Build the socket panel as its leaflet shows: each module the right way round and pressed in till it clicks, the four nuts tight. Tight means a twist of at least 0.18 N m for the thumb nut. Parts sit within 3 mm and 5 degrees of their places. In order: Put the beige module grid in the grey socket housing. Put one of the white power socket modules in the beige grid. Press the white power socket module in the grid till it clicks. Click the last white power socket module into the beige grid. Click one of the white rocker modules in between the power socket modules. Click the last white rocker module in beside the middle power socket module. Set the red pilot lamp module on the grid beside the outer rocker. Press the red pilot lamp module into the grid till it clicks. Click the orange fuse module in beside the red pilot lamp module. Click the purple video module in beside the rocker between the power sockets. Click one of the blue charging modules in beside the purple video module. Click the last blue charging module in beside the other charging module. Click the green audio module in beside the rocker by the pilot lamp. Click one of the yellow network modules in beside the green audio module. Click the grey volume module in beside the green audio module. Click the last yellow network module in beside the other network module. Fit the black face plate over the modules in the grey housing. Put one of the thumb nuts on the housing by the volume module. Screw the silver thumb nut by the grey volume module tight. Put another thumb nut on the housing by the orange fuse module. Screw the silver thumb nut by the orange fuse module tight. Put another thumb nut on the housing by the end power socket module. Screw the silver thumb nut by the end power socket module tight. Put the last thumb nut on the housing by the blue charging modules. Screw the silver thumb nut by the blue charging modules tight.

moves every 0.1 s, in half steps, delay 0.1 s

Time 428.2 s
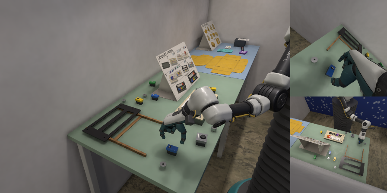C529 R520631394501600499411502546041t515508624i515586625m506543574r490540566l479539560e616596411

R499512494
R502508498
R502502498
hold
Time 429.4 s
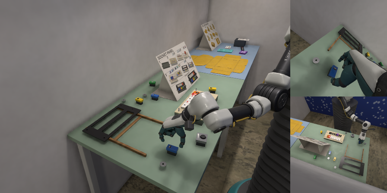C529 R519634393500600499412500547041t515508624i515586625m506543574r490540566l479539560e616595410

hold
R504506501502500500500
R503516503
R505522505
R505520505
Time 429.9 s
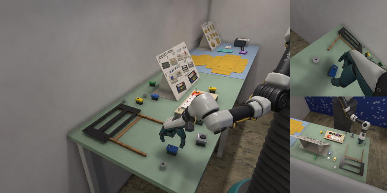C529 R519635393500600500412500547041t515508624i515586625m506543574r490540566l479539560e616596410

R503518503
R504514501
R502510500
R502508500
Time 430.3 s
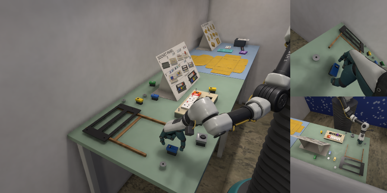C529 R520640394500600500412500547041t515508624i515586625m506543574r490540566l479539560e617596411

R502504498
hold
hold
hold
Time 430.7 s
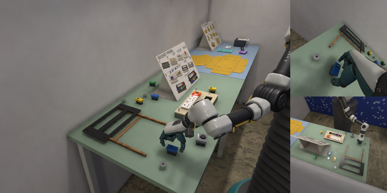C529 R520641394500600500412499547041t515508624i515586625m506543574r490540566l479539560e617597411

Rt500506500i500494500
R502496500
hold
Rt500504500i500495500
Ri500495500
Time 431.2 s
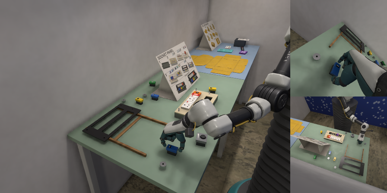C529 R520641394500600500412500547033t515513624i515580625m506543574r490540566l479539560e617597411

Rt500503500
Rt500503500i500496500
Rt500504500i500496500
Rt500504500i499496500
Rt500505499i500495499
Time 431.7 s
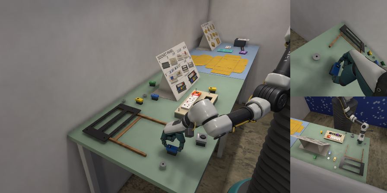C529 R520641394500600500412500547027t515517624i515575625m506543574r490540566l479539560e617597411

Rt501516497i502484497m501500497r500501498l500500498
Rt502527493i503474492r500500497
Rt502529492i503472491m500500497l501500497
Rt503530492i504471491m500500497r500500497
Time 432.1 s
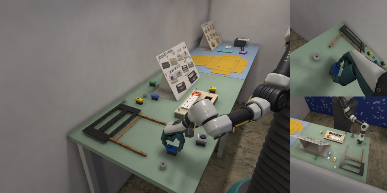C529 R520641394500600500412500547024t515519624i515573625m507543572r490541564l479539558e617597411

Rm500500497r500500497l501501497
Rm500500497
Rt502530492m500500497r500500497l500500498
Rm500500497l500500498
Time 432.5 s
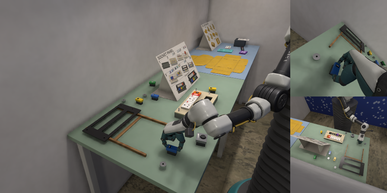C529 R520641394500600500412499547024t515519624i516573625m506543568r490540561l479540555e617597411

R502488498
R502474498t504530492m500500497r500501498l500501498
R502456498498502500500
R503442503498504502500
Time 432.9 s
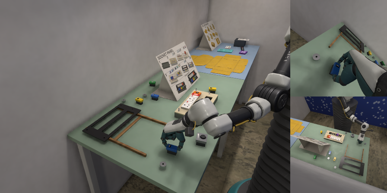C529 R520640394500600500412500547024t514519624i517573625m506543565r490540558l479540553e617597411

R510436519493508503500m500501499r500501499l500501499
R520434541489516504500
R529442564483520502500
R536454580481520502500m500501500r500501499
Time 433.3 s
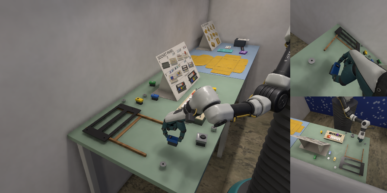C529 R521628398498600496415500552024t515519624i517573625m506544563r490542557l478541551e618598412

R540468587481518502500
R542478589485516503500
R545484586487512501500
R550488581491508504500
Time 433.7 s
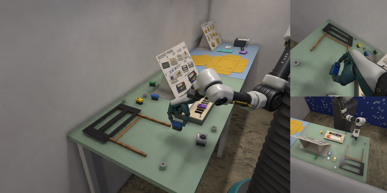C529 R528622414495599484422506562024t515519624i517573625m506545563r490542556l478541551e622604424

R554490580495504505500
R557490576499500506500
R559490577503498507500
R561490577505498505500
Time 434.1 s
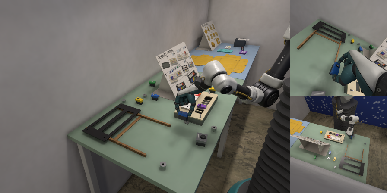C529 R538620429491597480424506564024t515519624i517573625m506545563r490542556l478541551e630609442

R562492573509496504500
R563494569512492501500
R561498565515490497500
R558502560517490496500t505530492r499501499
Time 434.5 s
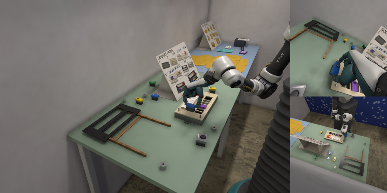C529 R550619444488598484422500562024t515519624i517573625m506545563r490542556l478541551e641609463

R554508553518490494500
R549516546517492489500
R541520538515492489500
R530526529511494488500
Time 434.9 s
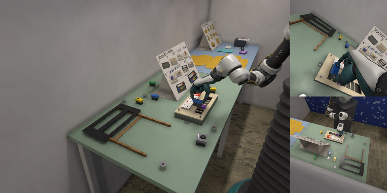C529 R561621455493600495418497557024t517520624i517573625m506545563r489543556l478541551e649603481

R520528521508496492500
R510530510
R503528503503500497500
R500522498500500498500
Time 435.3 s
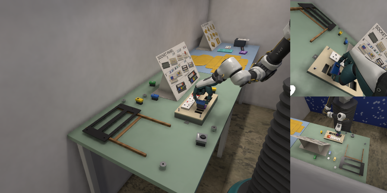C529 R565627460499600500416499554024t517520624i517573625m506545563r489543556l478541551e653599488

R498514498
hold
Rt502529491
hold
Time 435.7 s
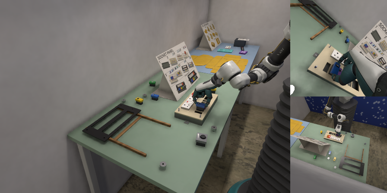C529 R565631461500600500416500554024t517520624i517573625m506545563r489543556l478541551e655600486

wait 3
R499498496
hold
R499498496
hold
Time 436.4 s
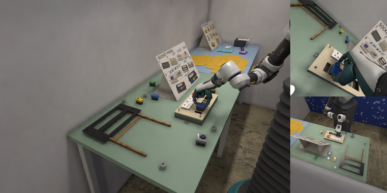C529 R565631460500600500416500554024t517520624i517573625m506545563r489543556l478541551e655601486

hold
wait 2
R500500500502498500500
R500500500502498498500
R500502502502498498500
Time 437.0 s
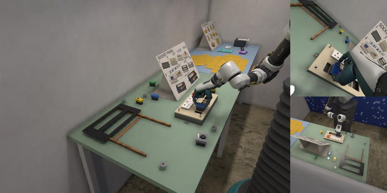C529 R565631461500600501416499554024t517520624i517573625m506545563r489543556l478541551e655601485

hold
hold
Rt501529492
hold
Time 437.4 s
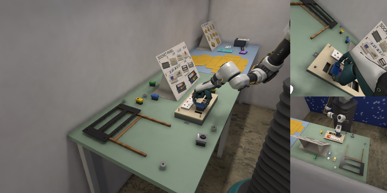C529 R565631461500600502415499553024t517520624i517573625m506545563r489543556l478541551e655601486

hold
hold
R502498498
R504498499
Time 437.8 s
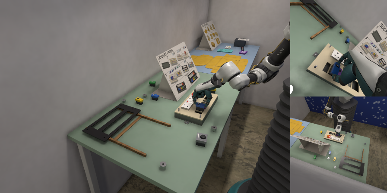C529 R565631461500600501415499553024t515520624i517573625m506545563r489543556l478541551e655601486

hold
R500500498
R500504498
R500506498
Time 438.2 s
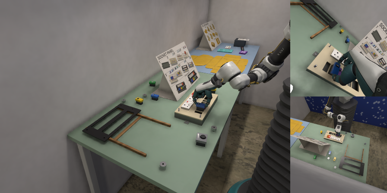C529 R566632461500600501415499553024t515520624i517573625m506545563r489543556l478541551e655600486

R500506498
R500510498
R500512498
R498498498500500500500
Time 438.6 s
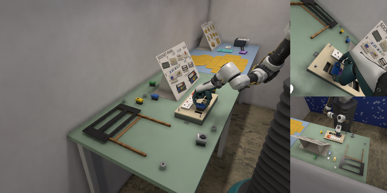C529 R565632461500600501415499553024t515520624i517573625m506545563r489543556l478541551e655601486

R502498500
hold
hold
hold
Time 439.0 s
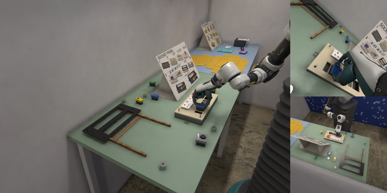C529 R565632461500600501415499553024t515520624i517573625m506545563r489543556l478541551e655600486

hold
R500500498500500498500
R500498498
Rt504529492
R501498496498502502500
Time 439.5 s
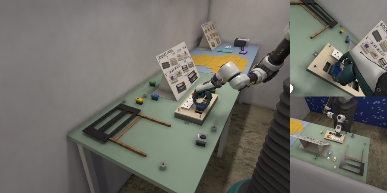C529 R565632461500600501415500553024t515520624i517573625m506545563r489543556l478541551e655600487

R501498496498504502500
R501498496498504502500
hold
hold
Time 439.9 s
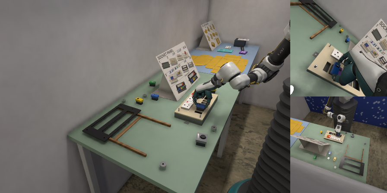C529 R566632461500600500417500555024t516520624i517573625m506545563r489543556l478541551e655600486

R500496498
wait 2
R498498498
R498500498
R498504498
